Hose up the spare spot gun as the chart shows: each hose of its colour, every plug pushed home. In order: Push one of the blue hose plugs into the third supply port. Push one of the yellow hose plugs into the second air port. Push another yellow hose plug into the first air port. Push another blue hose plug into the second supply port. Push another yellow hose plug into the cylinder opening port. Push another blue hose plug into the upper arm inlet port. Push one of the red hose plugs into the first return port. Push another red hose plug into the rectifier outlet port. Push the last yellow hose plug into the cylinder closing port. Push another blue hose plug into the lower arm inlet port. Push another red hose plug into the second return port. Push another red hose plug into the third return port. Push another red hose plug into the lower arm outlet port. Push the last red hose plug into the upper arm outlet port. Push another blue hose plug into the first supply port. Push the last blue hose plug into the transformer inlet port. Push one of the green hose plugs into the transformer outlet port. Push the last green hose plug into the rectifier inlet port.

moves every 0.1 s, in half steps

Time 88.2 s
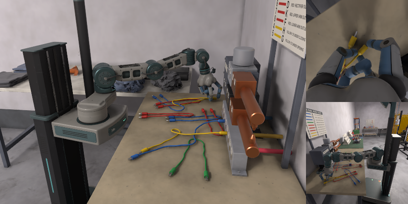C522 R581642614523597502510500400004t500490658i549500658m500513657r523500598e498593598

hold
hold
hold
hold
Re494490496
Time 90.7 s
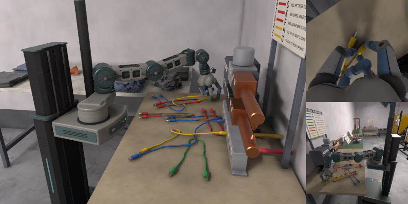C522 R582643614524597502510500400000t500488657i544500662m500508655r523500598e498594597

hold
hold
hold
hold
hold
hold
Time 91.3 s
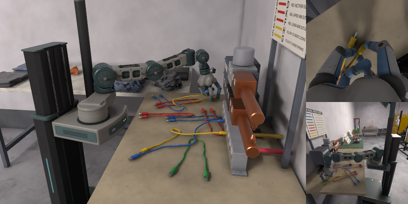C522 R582643614524597502510500400000t500489656i542500661m500508655r523500598e498594597

Rt500488500i506500500m500508500
Rt500489498i510500500
Rt500489498i514500500
Rt500493500i507500499m500508500
Rt500498502i500500498m500509502
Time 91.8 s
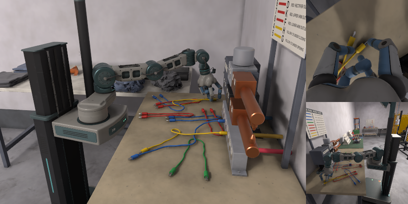C522 R582643614524597502510500400020t500477655i553500661m500517655r523500598e498594597

Rt500501503i496500498m500507502
Rt500503504i496500498
Rt500505504i498500499
Rt500503503
Rt500501501
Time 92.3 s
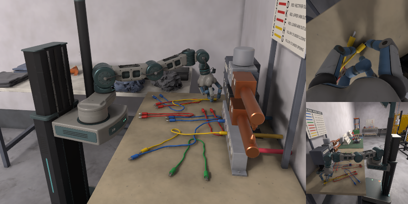C522 R582643614524597502510500400021t500482660i549500659m500522657r523500598e498594597

Rt500498499
Rt500497498
Rt500498498
hold
Rt500499499
